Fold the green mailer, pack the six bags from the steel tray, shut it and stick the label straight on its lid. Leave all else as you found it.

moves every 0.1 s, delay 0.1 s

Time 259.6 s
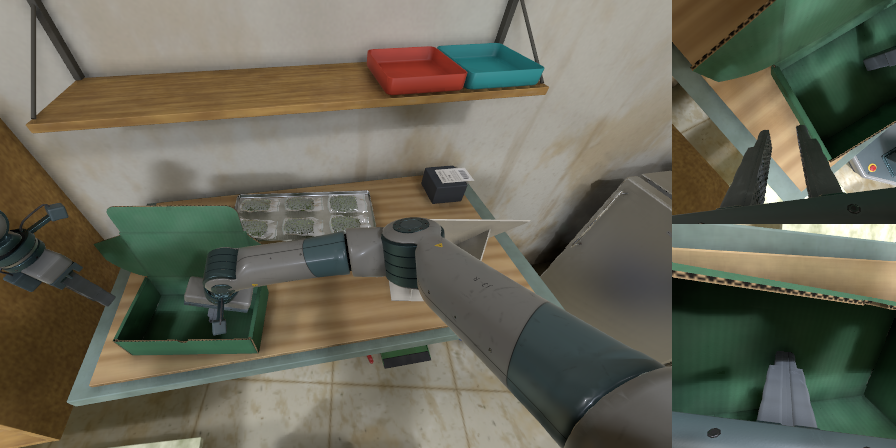C546 R426675337462592511408462494000e535597329 L375644334516598511591489461030e345592245 E500546

L481491515504523493500
L481492516504523493500
L483492517505523493500
L484492518506523494500
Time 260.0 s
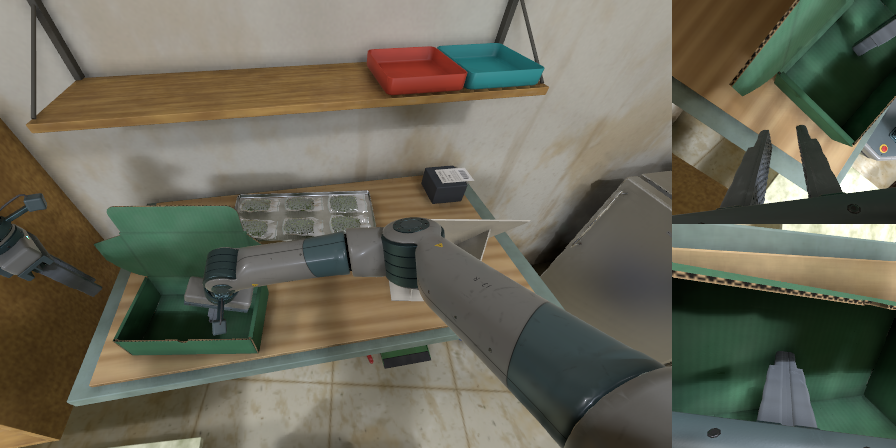C546 R426675337462592511408462494000e536597329 L368641340529595509574484435030e345591250 E500546

L485492521506522494500
L487493524506522494500
L490495528507522494500
L493496532508522494500
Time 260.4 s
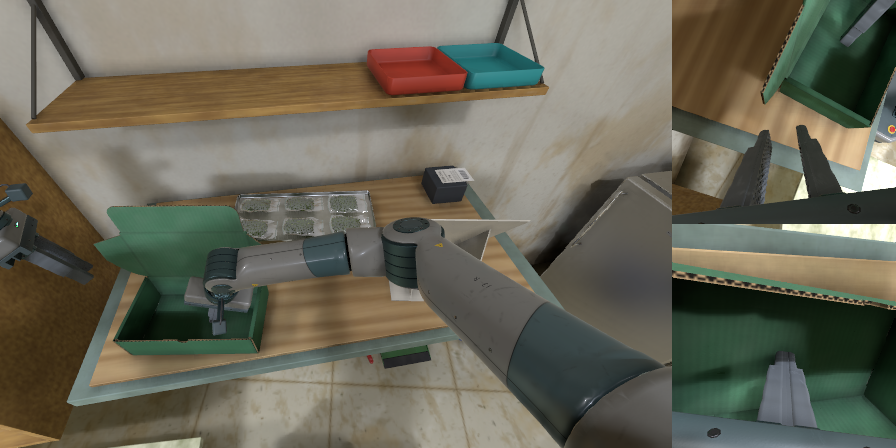C546 R426675337462592511408462494000e536597329 L363639348538592507553484417030e348592260 E500546

L495497535508522494500
L497497537508522493500e520498552
L498498536508522493500e519490553
L501498533508521493500e520488550
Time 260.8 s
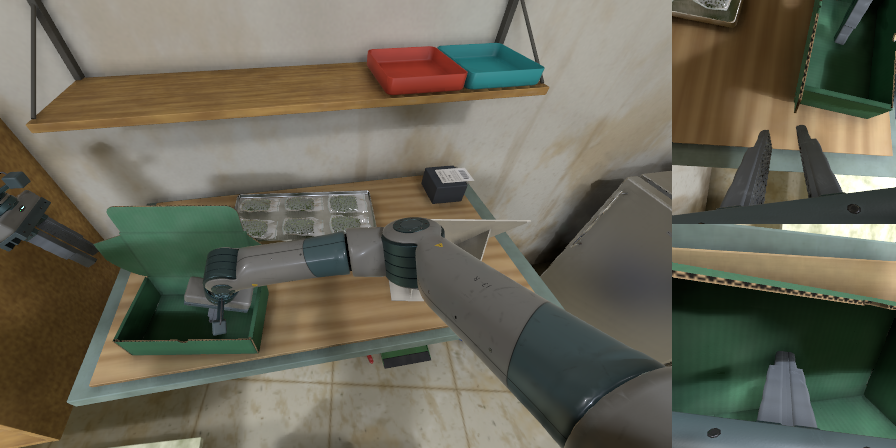C546 R426675337462592511408462494000e536597329 L361638360548588504529488405030e354592277 E500546

L511498524508520494500e518492539
L521498514508518494500e513496525
L525498504506515495500e506499511
L521499499504510497500e502499503
